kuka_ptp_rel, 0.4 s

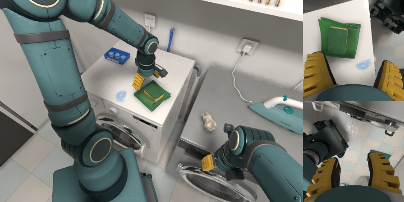R joints -15 30 19 118 -34 51 -12, 425 10 170, 0 0 -100, 94 -34 0, 51. L joints 38 -2 2 128 -23 44 -88, 314 424 176, 0 0 -100, -92 -40 0, 81. Torso joints 104. Camera 179 -33 687, 19 55 -81, 95 -31 1

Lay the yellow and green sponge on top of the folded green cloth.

END
